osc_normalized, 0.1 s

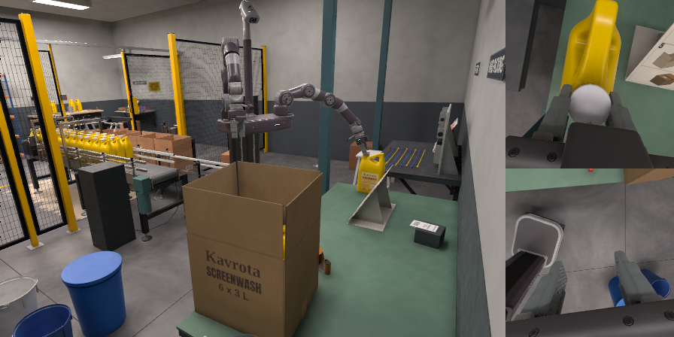R 334 -298 543, 13 -5 -99, 50 -86 11, 60. L 301 724 289, 37 18 -91, 45 -89 0, 44. Base. Camera 1628 -989 806, -82 49 -29, 52 85 -3

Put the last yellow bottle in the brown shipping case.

[0.003, 0.002, 0.000, 0.000, 0.000, 0.000, -0.29, 0.058, 0.027, 0.024, 0.000, 0.000, 0.000, 0.27, 0.000, 0.000, 0.000]
